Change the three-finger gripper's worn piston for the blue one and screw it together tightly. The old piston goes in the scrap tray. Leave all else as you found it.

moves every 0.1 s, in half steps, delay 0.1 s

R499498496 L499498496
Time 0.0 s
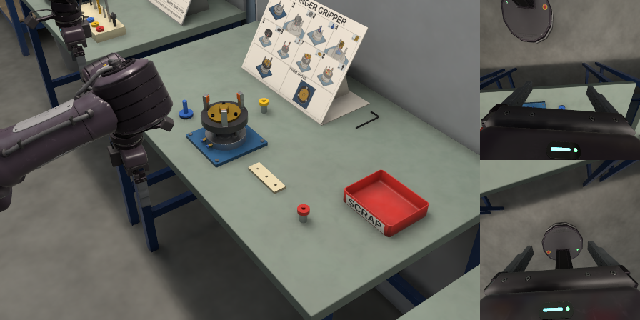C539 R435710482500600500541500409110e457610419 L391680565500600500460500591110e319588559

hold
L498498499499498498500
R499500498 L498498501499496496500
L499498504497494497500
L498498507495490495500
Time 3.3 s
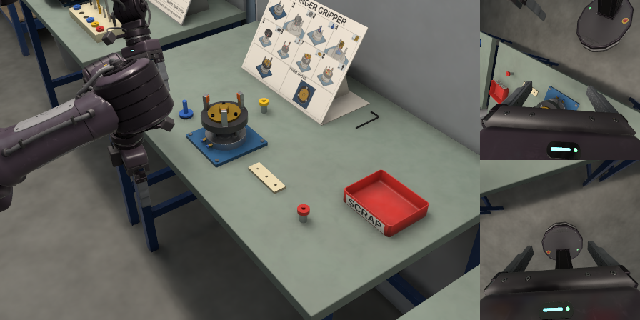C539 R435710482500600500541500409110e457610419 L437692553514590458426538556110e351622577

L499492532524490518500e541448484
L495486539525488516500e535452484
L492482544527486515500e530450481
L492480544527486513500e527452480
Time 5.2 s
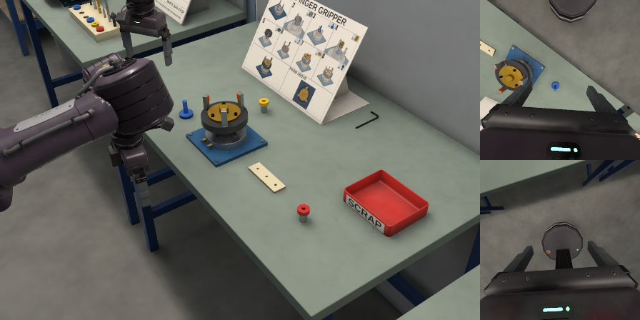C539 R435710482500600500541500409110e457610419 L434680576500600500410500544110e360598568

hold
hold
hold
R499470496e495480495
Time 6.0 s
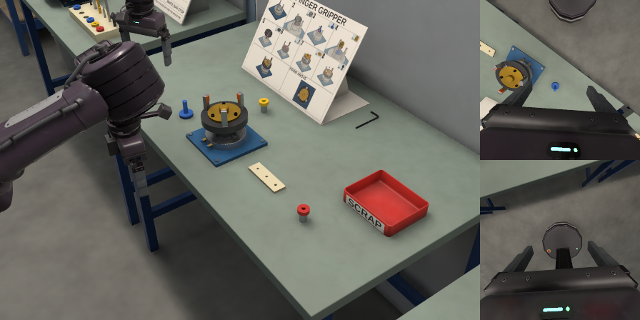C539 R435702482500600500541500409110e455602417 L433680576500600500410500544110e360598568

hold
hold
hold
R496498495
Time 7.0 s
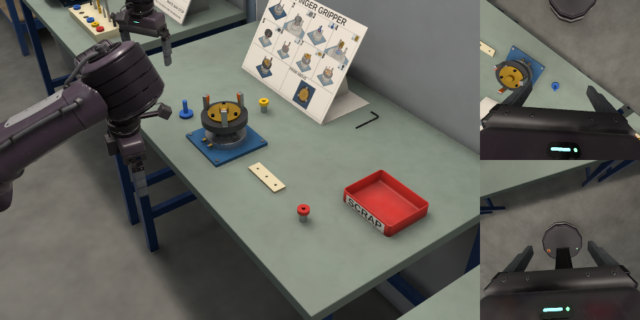C539 R435702482500600500540500409110e455602417 L433680576500600500410500544110e360598568

B505499496
B510497492
B515495488
B521494484
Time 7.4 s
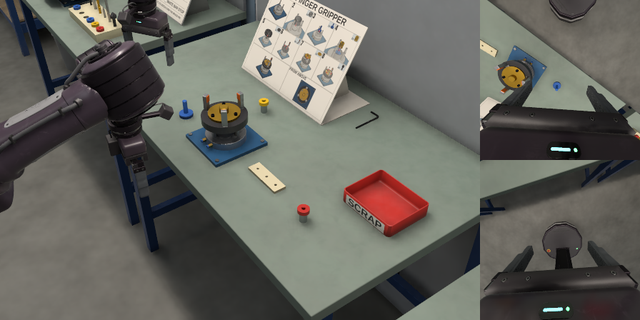C539 R438702481500600500539500408110e458602415 L438680575500600500411500545110e367598568

B526493480
B530492477
B533490474
B537489471
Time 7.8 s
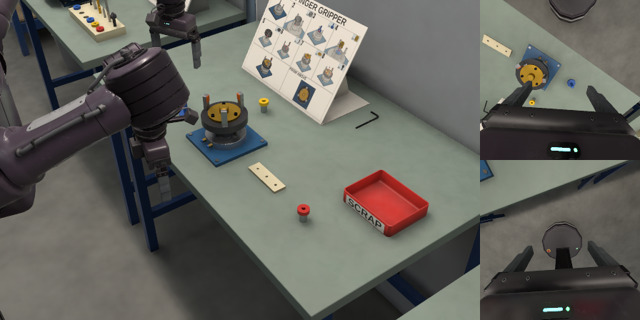C539 R455702476500600500532500405110e469602409 L462680570500600500415500552110e389598568

B540488468
B543487466
B545487464
B547486463
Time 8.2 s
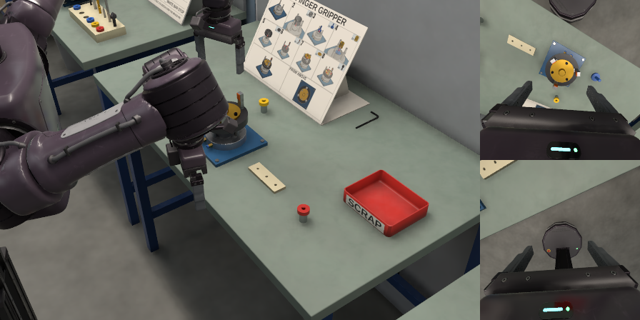C539 R474702468500600500523500403110e484602399 L490680561500600500420500559110e421598565

B548485462
B549485462
B548486462
B547486462
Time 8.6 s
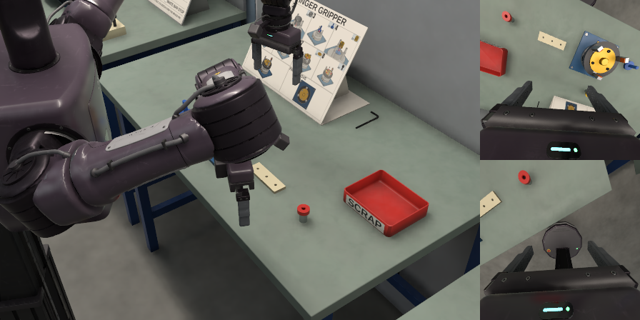C539 R498702456500600500512500401110e500602386 L524680546500600500427500568110e456598558

B546486463
B545487465
B542488467
B539488469
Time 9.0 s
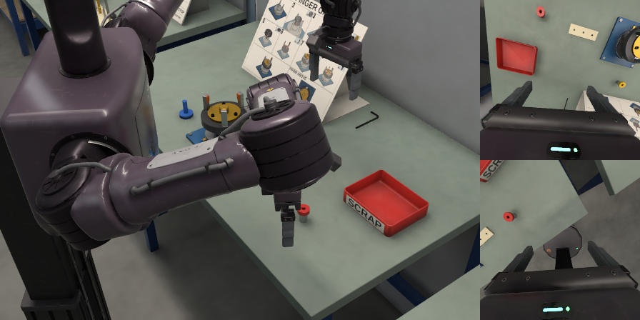C539 R522702440500600500500500400110e513602372 L559680526500600500436500577110e488598548

B536489471
B533491474
B528492478
B523493482
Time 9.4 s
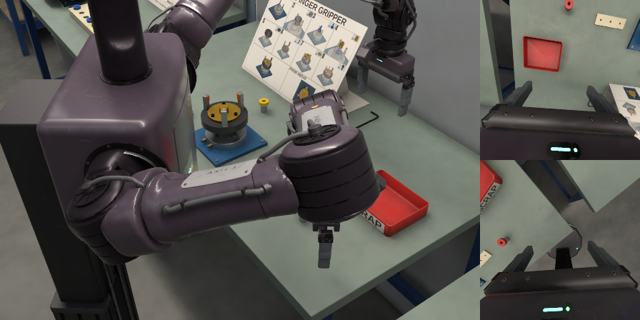C539 R535702429500600500492500400110e522602361 L578680512500600500442500581110e511598539

B519495485
B514497489
B508498493
hold
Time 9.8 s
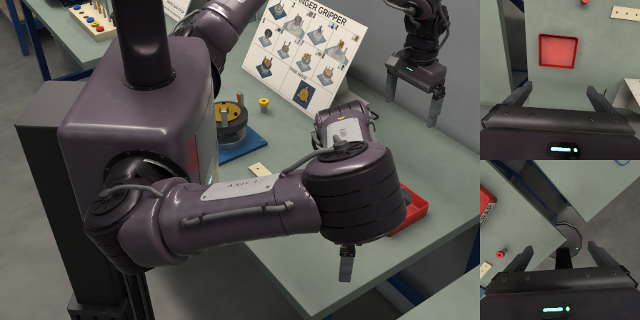C539 R542702422500600500488500401110e526602356 L588680503500600500445500584110e521598534

hold
hold
hold
hold
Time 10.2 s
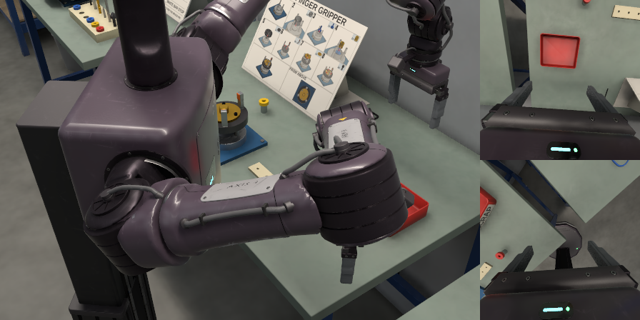C539 R541702422500600500488500401110e525602356 L588680503500600500445500584110e521598534

hold
hold
hold
hold
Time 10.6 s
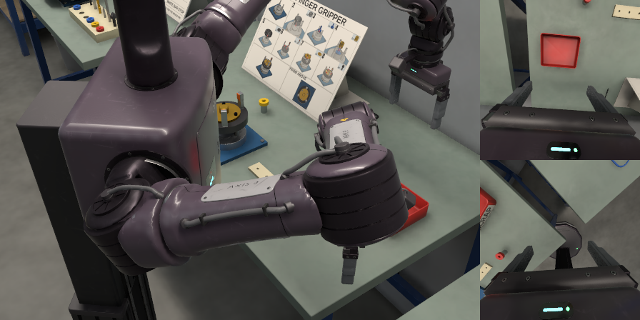C539 R542702422500600500488500401110e525602356 L589680503500600500445500584110e521598534

L488526547500500500460
L481556595500498500460
L477570615500498500460
L477570615e473558549
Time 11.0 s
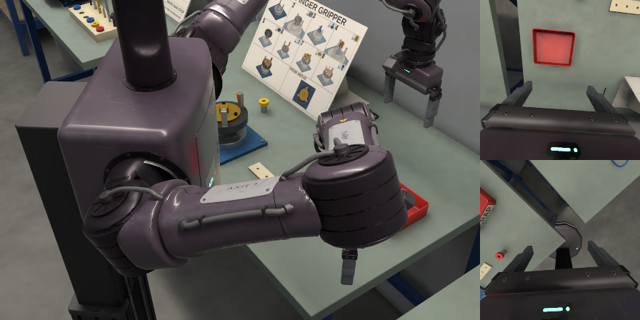C539 R541702422500600500488500401110e525602356 L586688516500600500445500583110e516604542

L476568611e473564545
L477564609502498499500e475560536
L477564609e479552527
L477564609e483546520
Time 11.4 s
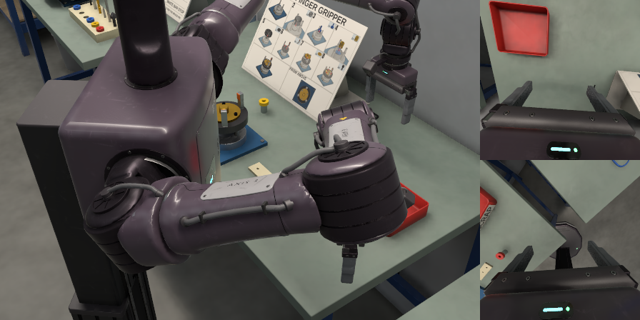C539 R541702422500600500488500401110e525602356 L582704542499600500444500583102e510618551

L477566610499498498460e491544513
L478566612499498498465e500542506
L478566612502498499500e510536499
L479560602e523540491
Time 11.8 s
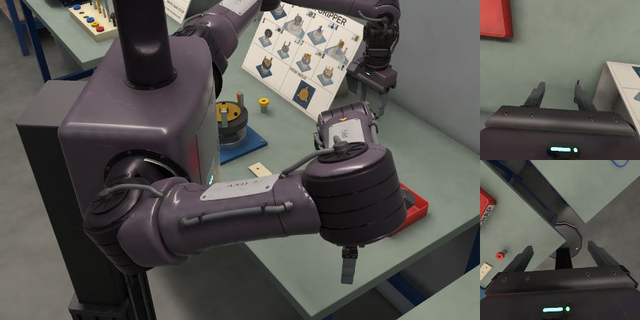C539 R541702422500600500488500401110e525602356 L577719567500600499443501582045e508627553

L488540560e523528491
L494524516
hold
hold
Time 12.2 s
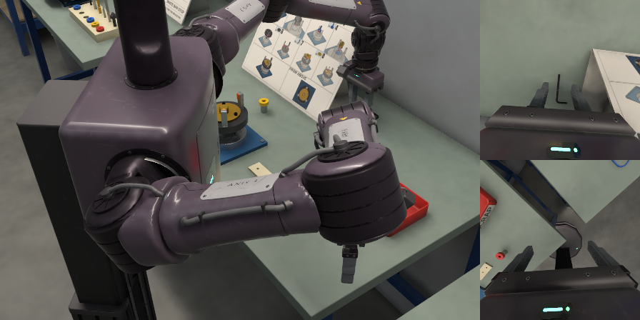C539 R542702422500600500488500401110e525602355 L575728578499600500443500582045e510631553

L497496497
hold
L500500500
L510506505
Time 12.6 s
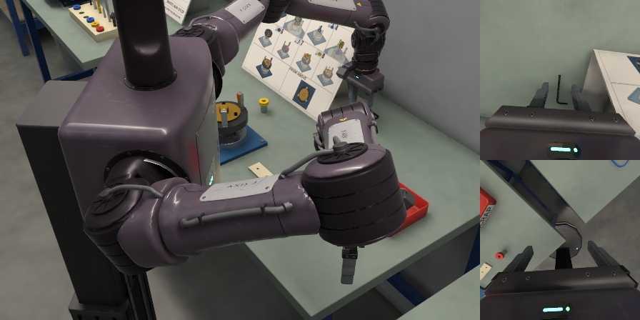C539 R541702422500600500488500401110e525602356 L576728578500600500443500582045e511631552

L519512509499500498500
L514510506
hold
hold
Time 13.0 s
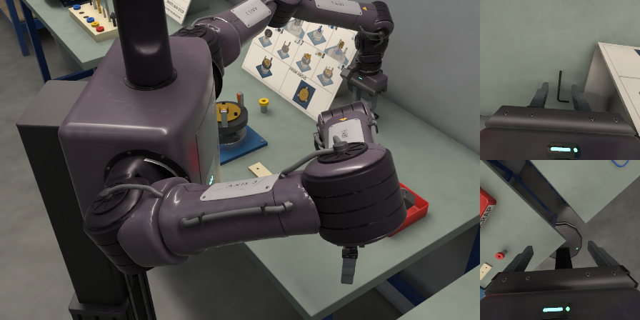C539 R542702422500600500488500401110e525602356 L579730580500600499443501582045e515632549

hold
hold
L495522497500500500477
L493546498
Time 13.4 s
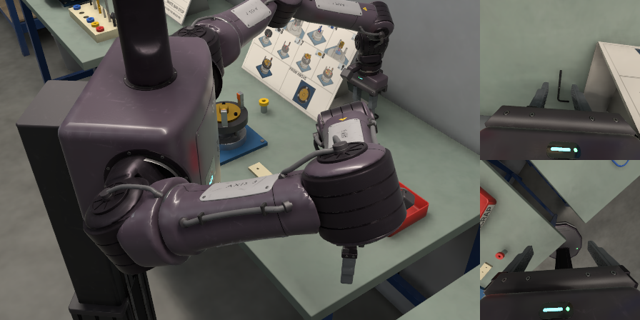C539 R541702422500600500488500401110e525602356 L579730580501600499443501582045e516633549

L495548497
L497538497
L495524497502500499500
L495512497
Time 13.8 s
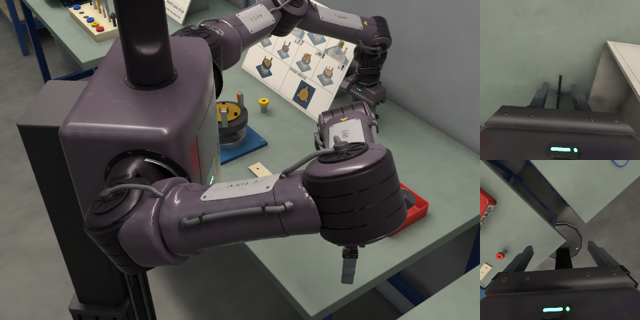C539 R542702422500600500488500401110e525602356 L578741580500600500443500582045e518638547

L497504497
hold
hold
L497496497500500500478
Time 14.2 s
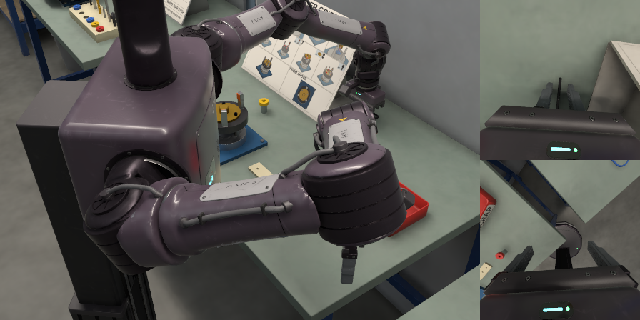C539 R541702422500600500488500401110e525602356 L579742580500600500443500582022e518638547

hold
hold
hold
hold
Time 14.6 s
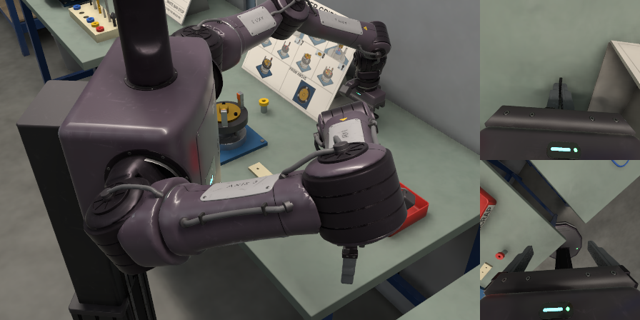C539 R541702422500600500488500401110e525602356 L579742580500600500443500582004e518638547

L496498499
hold
hold
R502492487506546500460 L496448495500502500500
R509484474511594501460 L496402487498504501500
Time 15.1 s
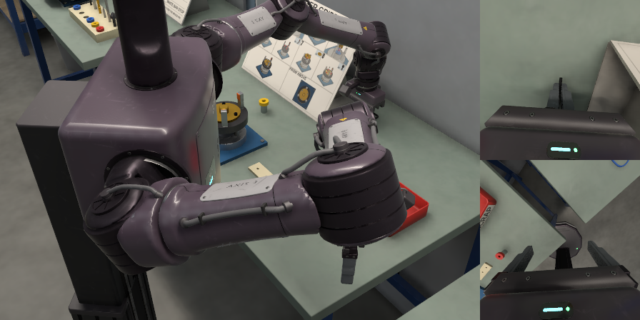C539 R542702421500600501474501403110e525603353 L579739580500600500444500583004e517636548

R510478468513610502460 L492400459496512501500
R510478468514608506500 L489426426492524500500
R510480470515608508500 L488452399488534501500
R513482471516610512460 L488470385485540500500
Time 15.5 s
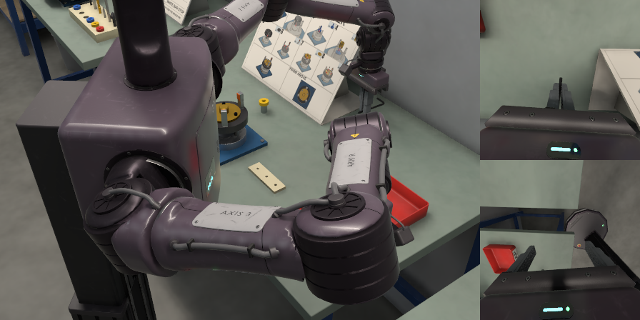C539 R545697415501599512411506455086e520609339 L577722566500600494458505591004e509629554

R513480473515608515460e476522451 L488478379485544498500e490490507
R511480472515608516460e473516456 L487476375482544497500e494490502
R511480472516606520460 L488474372482544497500e499492502
R510480470517606522471 L487474375484544494500e505496496
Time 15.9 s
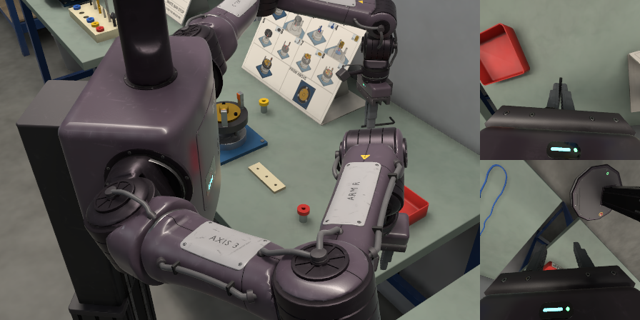C539 R548693409502597522406494534039e514614327 L575717539498599483490517598004e505628555

R510478470516606527500 L489474374483544492500e509496495
R511478472516606529500 L489476374483542492500e515496494
R511480472517604530500 L487476375483542490500e520494488
R511480472518602534500 L488476377483542490500e522490490
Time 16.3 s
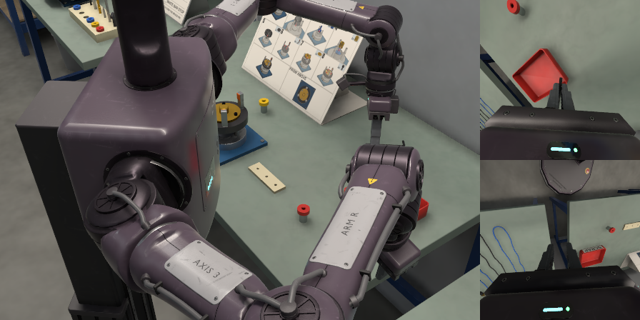C539 R551689403504595532463471588024e506618319 L573712512497596472523528593004e507627554

R511480472517602539500 L490474376482542488500
R510480470517602539500 L490474376482540487500
R510480470518600541500 L490474376481540485500
R511478472519598545500 L487474375483540484500
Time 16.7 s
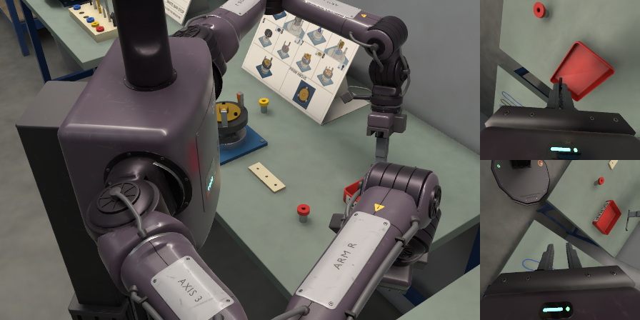C539 R554684397505591542544460581024e499623313 L571707485496592461554535577004e512626551

R511478472518598549500e477508486 L488474377483540484500e544490471
R510480470519598551500 L490474376482538482500e543488469
R511480472519594553500 L490474378482538480500e545492462
R511478472520592555500 L488474379482538480500e547496460
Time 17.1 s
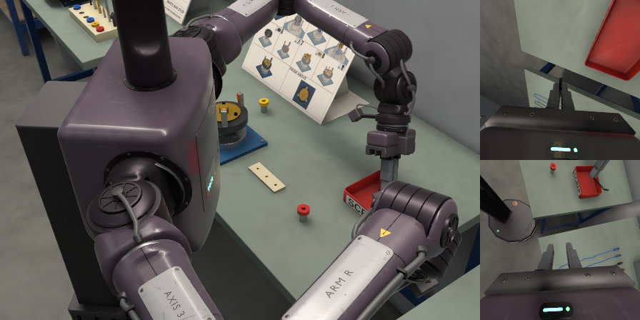C539 R557680390506586551596481521024e493626309 L569701458494587452578534552004e521624545

R511478472520592557500 L490474378481536478500e548498455
R511478472519592559500 L488474379481536478500e548498451
R509478474520590563500 L488474379481536476500e547496447
R509478474523586564500 L491474380480534474500
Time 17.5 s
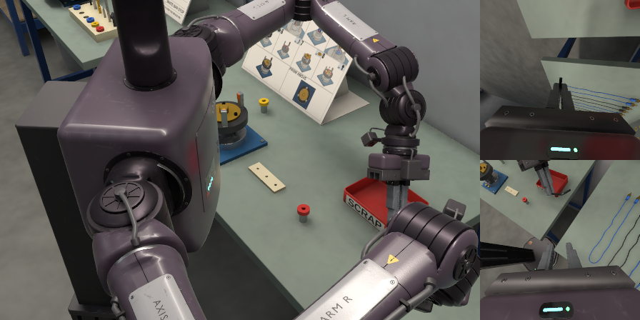C539 R559675384507580560585526455024e489628307 L566696431493581442594526524004e531622534

R511478472521584567500 L491474380480532474500
R511478472520584569500 L491474380482532474500
R512478476522582569500 L491474380482532472500e541500424
R510480476521574567500 L491474388482530474500e535498426
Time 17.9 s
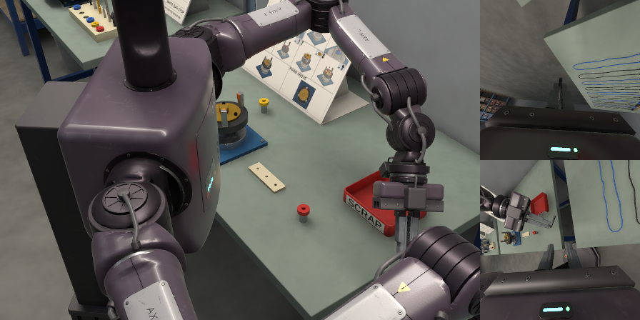C539 R562671378508573568519565427024e486631305 L564691404492574433600508496004e540623519

R504486486512546542500 L495482433489518482500e520500455
R499494498504516515500
L500498506
hold
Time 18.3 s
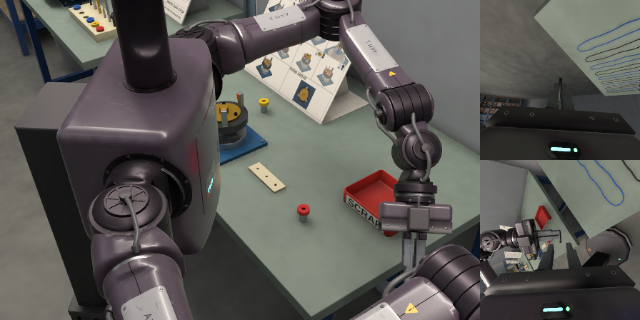C539 R563669375508570570491571430024e485631305 L564689395492571430599500488004e543623514

hold
hold
L500500500
R497498503 L503500503
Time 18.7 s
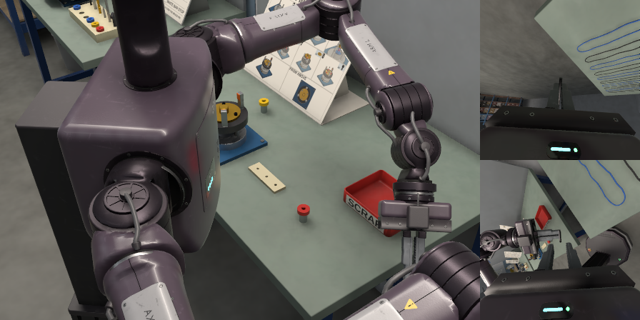C539 R563669376508570570491571430024e485631305 L564689395492571430599500488004e543623514

hold
R498498507
hold
hold
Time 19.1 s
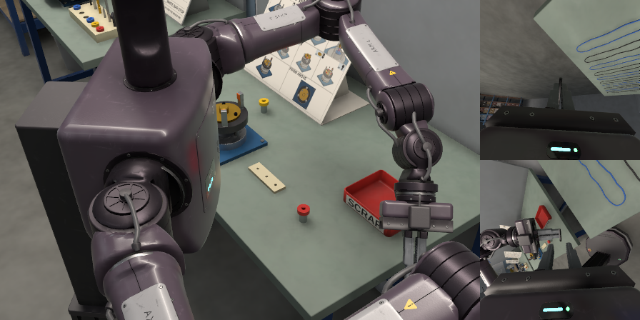C539 R563669376508571570492571430024e485631305 L564689395492571430599500488004e543623514

B499501502
B497506509
B494512519
B490519530
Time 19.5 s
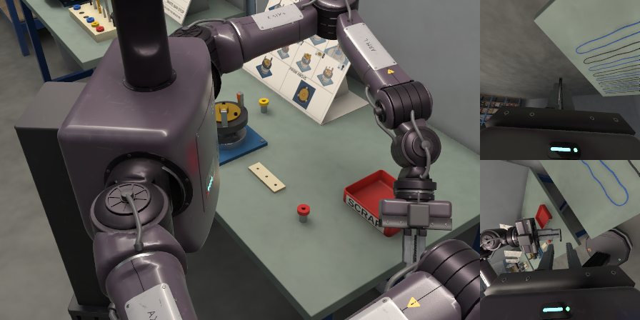C539 R564669381506570571493571430024e488631309 L565689400494571430600500491004e539623519

B486525540
B483531549
B480536557
B477540564
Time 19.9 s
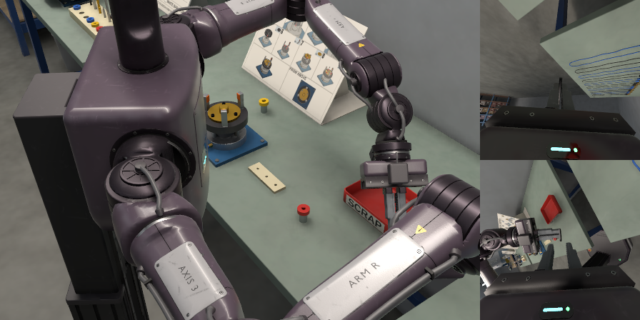C539 R564669413496571571504571430024e500631330 L562689432504571430600500505004e520623545

B474543570
B473545574
B472546576
B471547578
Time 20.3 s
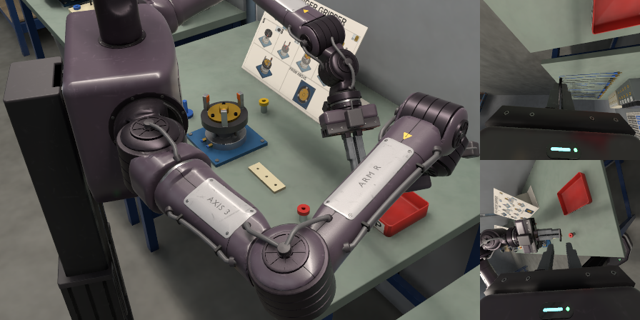C539 R554669466478571567521571433024e511631364 L547689484521571433595500530004e483623579

B471548578
B473547576
L496498499 B474544573
B475541568
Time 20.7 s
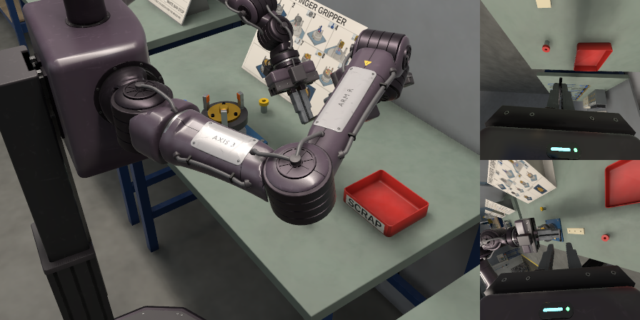C539 R536669506465571562535571438024e515631402 L525689522535571439587500549004e438623604

B478538562
B481534554
B484529546
B487523537
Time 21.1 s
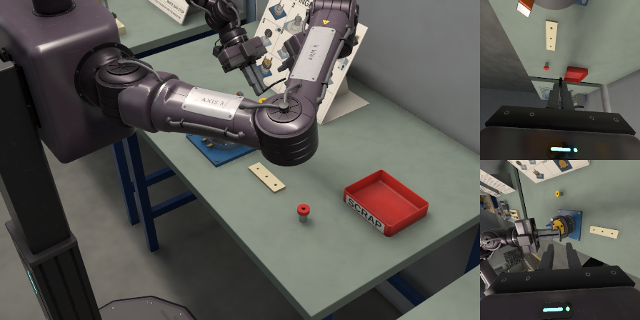C539 R515669535455571555545571445024e512631430 L502689549545571445578500563004e402623616

B491516527
B495510516
hold
hold
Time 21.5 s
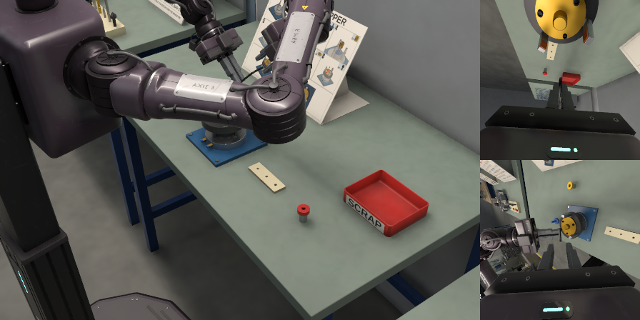C539 R507669544452571552548571448024e510631439 L493689557548571448574500567004e390623618

hold
hold
hold
hold
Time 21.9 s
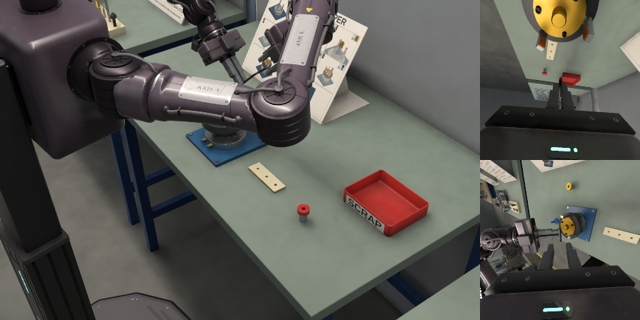C539 R508669543452570552547571448024e510631438 L494689556547571448574500567004e391623618

hold
hold
hold
R485518513500500500492
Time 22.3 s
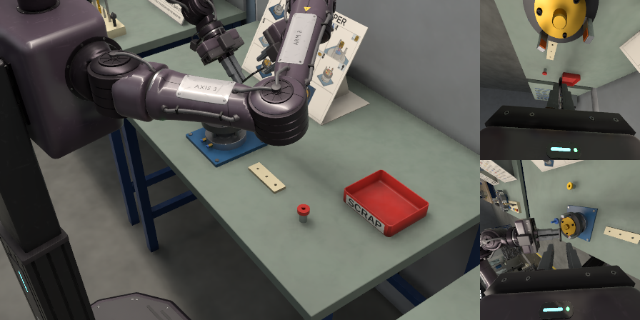C539 R508669543452570552547571448024e510631438 L494689557547571448574500567004e390623618

R472536527
R468542534
R470538534
R474530524
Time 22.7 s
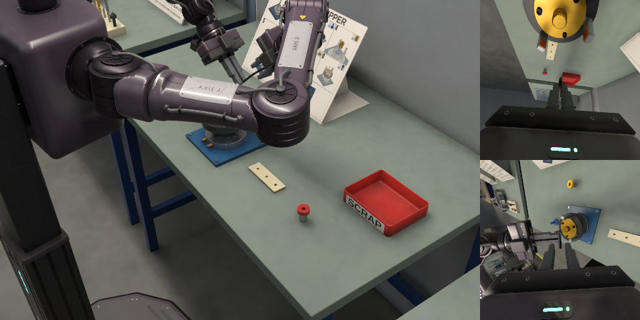C539 R502678550452571552547571448016e512634442 L494689557547571448574500567004e390623618

R481522514
R490510507
hold
hold
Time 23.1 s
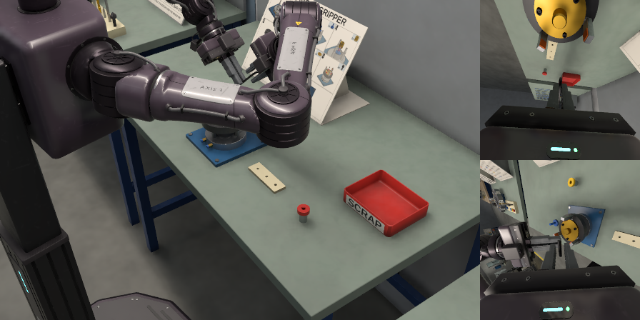C539 R500681552452570552547571448016e512636443 L494689556547571448574500567004e390623618

R496498499502500499484
L496498501
hold
hold
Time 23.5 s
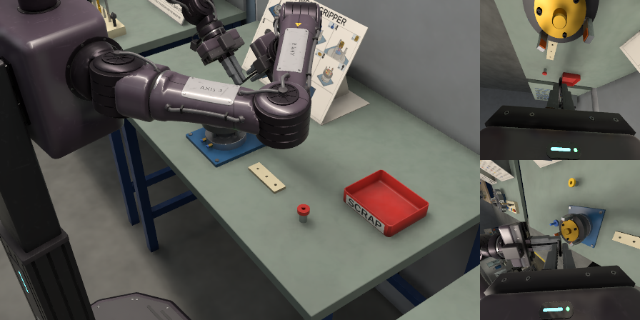C539 R500681552452570553547571448005e512636442 L494689557547571448574500567004e390623618

R498498501
hold
hold
hold
hold
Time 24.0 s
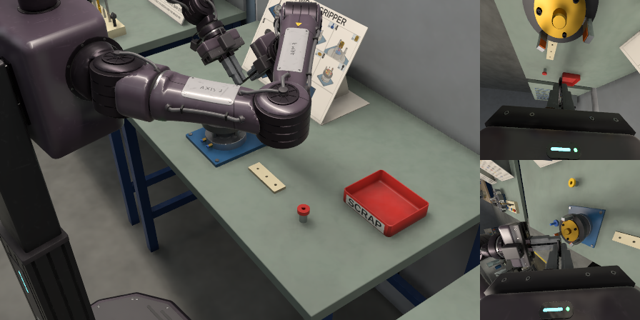C539 R500681552452570553547571448005e512636442 L494689557547571448574500567004e390623618

hold
R496496501
hold
hold
R496498501
hold
L498500499500500500518
hold
hold
R496498501500500500500
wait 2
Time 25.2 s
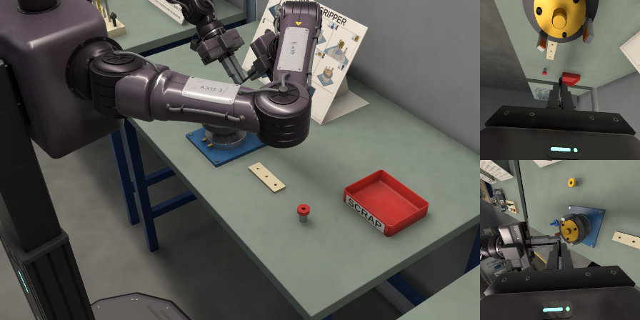C539 R500681552452570552548571448005e512636443 L494689557548571448574500567004e390623618

hold
hold
L493492504
L472466525501502498500
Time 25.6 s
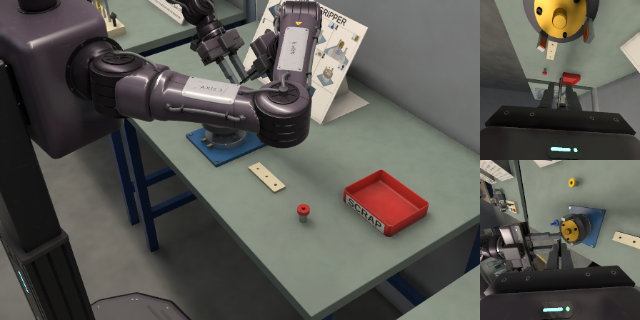C539 R500681552452570553547571448005e512636443 L494689557547571448574500567022e390623618

L447442548503504489540
L427456556509514466540
R489498505498496494500 L415486551520524445540
R470502532493478469500 L411514546527528428534e351544503
